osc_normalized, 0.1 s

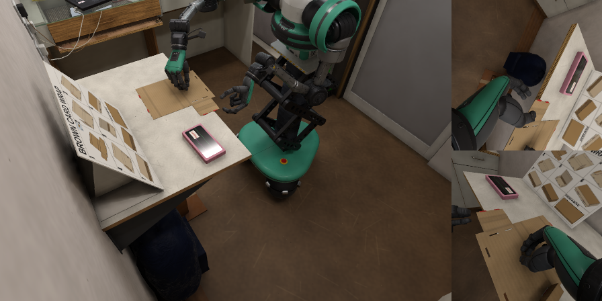R 609 17 967, -13 20 -97, 81 58 1, 6, tips 15 36 124, 23 58 125, 6 55 124, -10 40 66, -21 39 60. L 523 179 960, 98 -18 -9, 0 -45 89, 34, tips 15 -22 124, 24 -72 125, 6 -72 125, -10 -40 66, -22 -39 60. Base. Camera 952 918 1694, -32 -56 -77, -86 51 -1

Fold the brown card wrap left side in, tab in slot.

[0.000, 0.000, 0.000, 0.000, 0.000, 0.000, 0.75, -0.001, 0.001, -0.006, 0.000, 0.000, 0.000, 0.000, 0.006, 0.001, 0.000, 0.000, 0.000, 0.000, 0.000, 0.000, 0.043, -0.002, 0.011, 0.001, -0.002, -0.007, 0.45, 0.000, 0.000, 0.000, 0.000, 0.006, 0.000, 0.000, 0.007, 0.000, 0.000, 0.000, 0.000, 0.000, 0.000, 0.000, 0.000, 0.000, 0.000]
